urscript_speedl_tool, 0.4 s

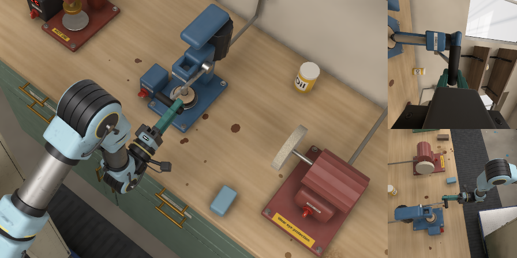R 37 1200 690, 60 -25 76, -15 -97 -19, 20. Camera 2298, 6 89 46, 100 -6 0

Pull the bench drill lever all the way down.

speedl(in_tool([0.000, 0.010, 0.002, 0.06, 0.00, 0.00]), a=5)
rq_move(253)
